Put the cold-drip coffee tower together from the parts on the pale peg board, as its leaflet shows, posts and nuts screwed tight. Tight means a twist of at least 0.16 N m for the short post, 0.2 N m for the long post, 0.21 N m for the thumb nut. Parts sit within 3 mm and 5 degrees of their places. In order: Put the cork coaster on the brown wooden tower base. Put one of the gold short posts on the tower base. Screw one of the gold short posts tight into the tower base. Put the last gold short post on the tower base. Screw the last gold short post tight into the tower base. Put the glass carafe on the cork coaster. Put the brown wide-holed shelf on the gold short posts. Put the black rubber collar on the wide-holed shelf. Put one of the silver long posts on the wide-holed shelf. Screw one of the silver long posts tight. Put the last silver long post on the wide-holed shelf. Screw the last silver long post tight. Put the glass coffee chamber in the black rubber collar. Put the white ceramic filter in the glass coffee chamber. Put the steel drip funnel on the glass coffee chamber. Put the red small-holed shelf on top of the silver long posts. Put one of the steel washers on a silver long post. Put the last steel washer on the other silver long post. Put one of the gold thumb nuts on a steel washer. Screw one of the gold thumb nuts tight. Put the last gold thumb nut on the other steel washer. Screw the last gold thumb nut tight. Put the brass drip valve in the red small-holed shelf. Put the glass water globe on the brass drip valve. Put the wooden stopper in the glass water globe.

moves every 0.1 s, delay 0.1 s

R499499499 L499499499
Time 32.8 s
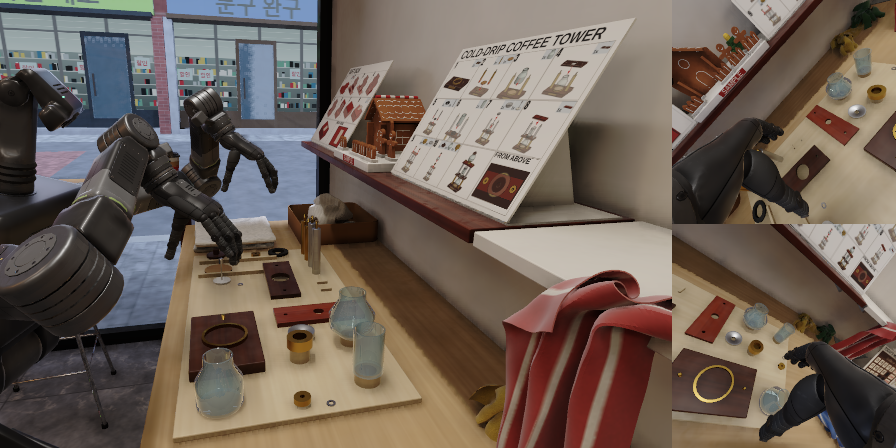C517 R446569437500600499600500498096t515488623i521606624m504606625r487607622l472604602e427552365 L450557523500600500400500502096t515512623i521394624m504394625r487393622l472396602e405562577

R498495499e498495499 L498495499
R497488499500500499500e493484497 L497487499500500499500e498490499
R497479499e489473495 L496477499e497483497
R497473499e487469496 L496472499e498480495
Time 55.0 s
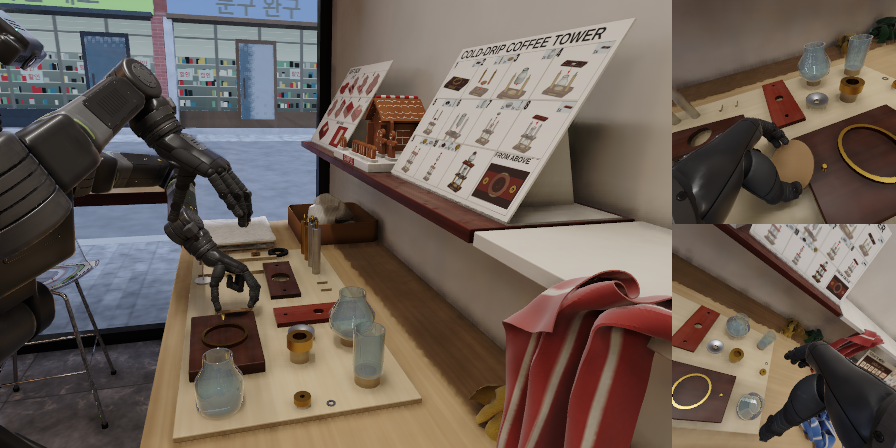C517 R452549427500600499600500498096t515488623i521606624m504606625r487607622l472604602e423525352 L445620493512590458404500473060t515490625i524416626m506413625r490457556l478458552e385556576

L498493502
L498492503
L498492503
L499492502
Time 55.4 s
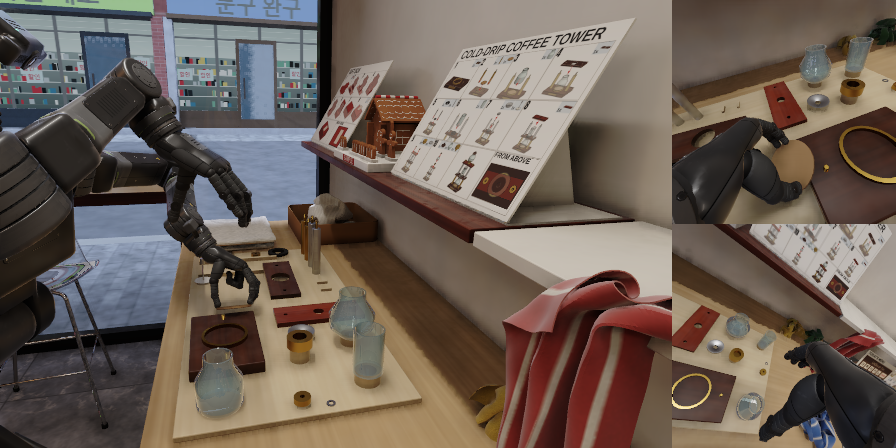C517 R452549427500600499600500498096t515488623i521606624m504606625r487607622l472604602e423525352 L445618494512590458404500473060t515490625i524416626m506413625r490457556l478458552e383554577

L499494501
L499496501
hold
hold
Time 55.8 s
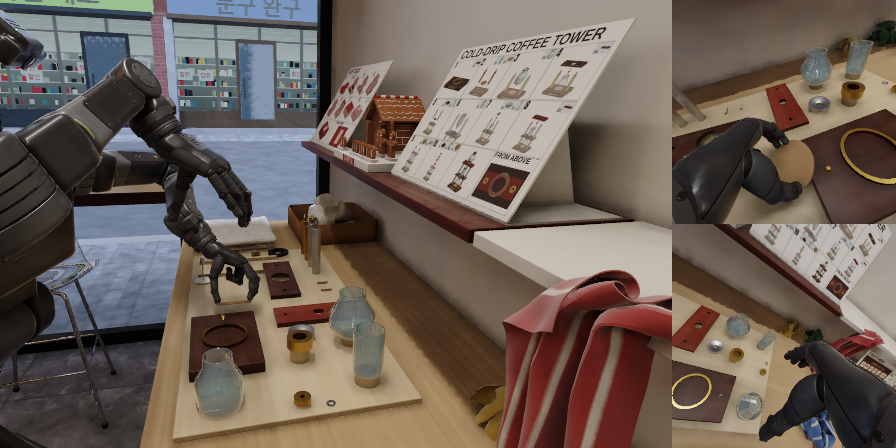C517 R452549427500600499600500498096t515488623i521606624m504606625r487607622l472604602e423525352 L445616495512590458404500473060t515490625i524416626m506413625r490457556l478458552e382553577

hold
L500487495501500500500
L500477489503500501500
L501478476507499502500e537497484
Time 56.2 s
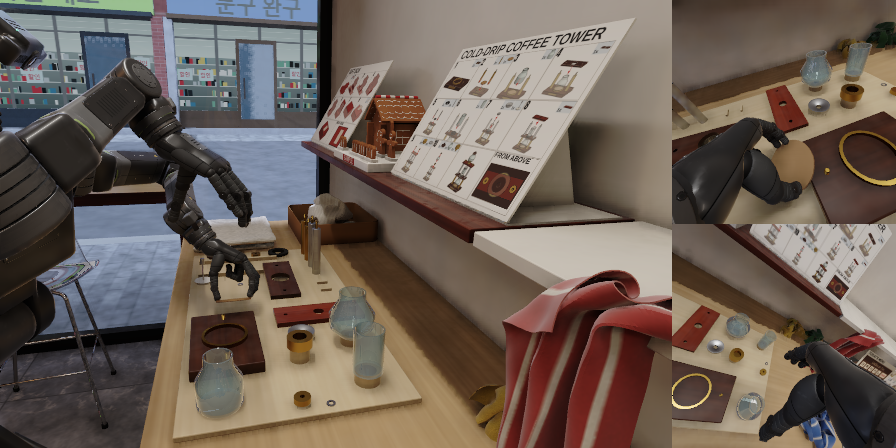C517 R452549427500600499600500498096t515488623i521606624m504606625r487607622l472604602e423525352 L445612493511591460404500473060t515490625i524416626m506413625r490457556l478458552e384552577

L502487463512498504500e563501467
L503493455514498504500e574502452
L504496453515498504500e571502442
L504498454515498504500e564499434
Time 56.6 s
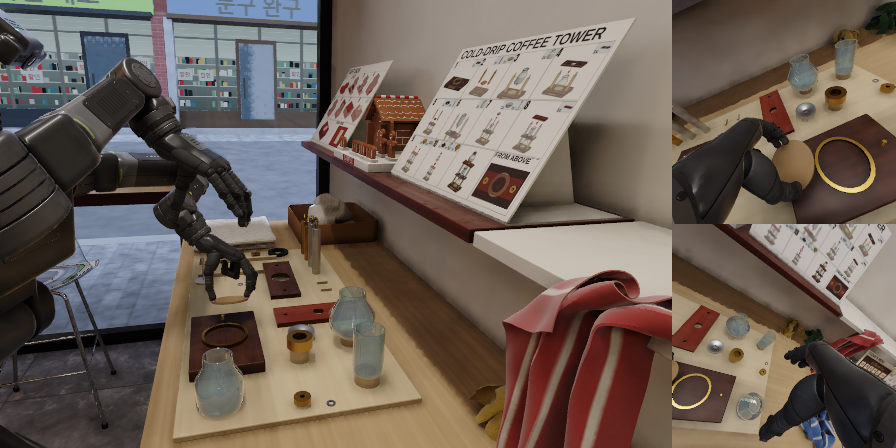C517 R452549426500600499600500498096t515488623i521606624m504606625r487607622l472604602e423525352 L446608477507597477405500470060t515490625i524416626m506413625r490457556l478458552e412553559

L503499455515498504500
L501502460513498504500
L501506465511499503500
L500511479
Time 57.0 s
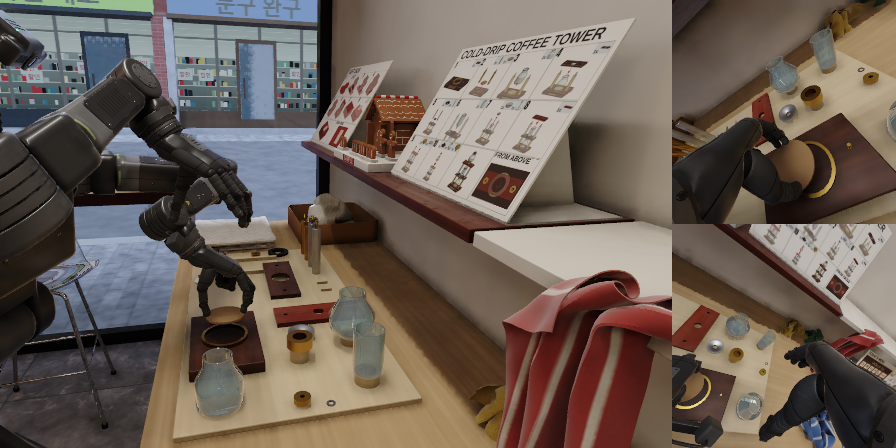C517 R452549426500600499600500498096t515488623i521606624m504606625r487607622l472604602e423525352 L447610460502600497405501467060t515490625i524416626m506413625r490457556l478458552e430554532

L499513492502500500500
L499510500
L500504501500500500500
L500501501
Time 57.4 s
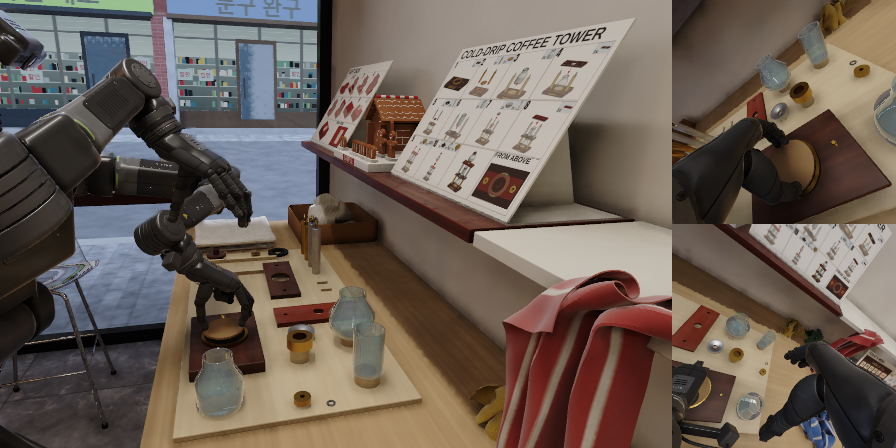C517 R452549426500600499600500498096t515488623i521606624m504606625r487607622l472604602e423525352 L447614458502600499405501467060t515490625i524416626m506413625r490457556l478458552e431556529

hold
hold
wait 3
L499499501
L498499502
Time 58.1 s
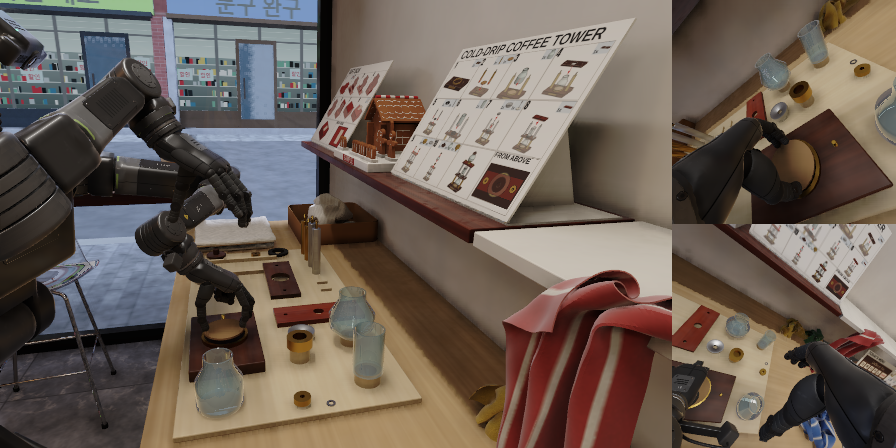C517 R452549426500600499600500498096t515488623i521606624m504606625r487607622l472604602e423525352 L447614458501600499405501467060t515490625i524416626m506413625r490457556l478458552e431556529

hold
hold
hold
L500503500501500500500
L500507501
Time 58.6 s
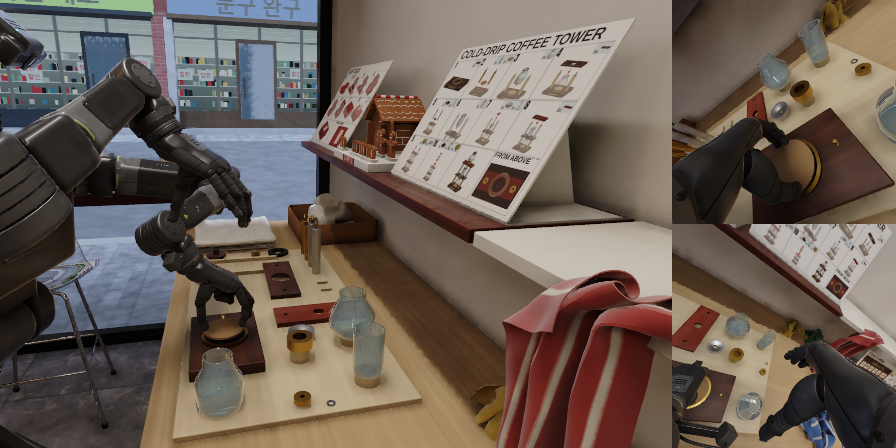C517 R452549426500600499600500498096t515488623i521606624m504606625r487607622l472604602e423525352 L447614459501600499405501467060t515490625i524416626m506413625r490457556l478458552e430557529

L499507501501500500500
L499505500e501500498
L499504499
L499503500
